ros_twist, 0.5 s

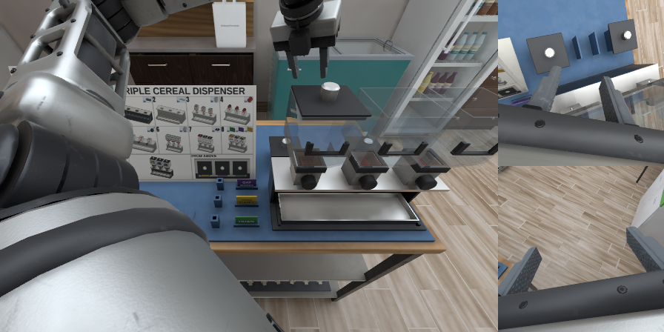R 413 -355 462, 77 -36 -53, -18 -92 36, 110. L 508 277 354, 48 -2 -87, 31 -93 19, 51. Base. Head 45 46. Camera 97 57 511, 49 49 -72, 71 -71 0

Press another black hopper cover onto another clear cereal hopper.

right_twist: {linear: {x: 0.000, y: 0.000, z: 0.000}, angular: {x: 0.00, y: 0.00, z: 0.00}}
right_gripper: {position: 0.110}
left_twist: {linear: {x: 0.064, y: 0.076, z: -0.191}, angular: {x: -0.02, y: 0.35, z: 0.72}}
left_gripper: {position: 0.051}
cmd_vel: {linear: {x: 0.000, y: 0.000}, angular: {z: 0.000}}
head: {pan: 0.00, tilt: 0.00}
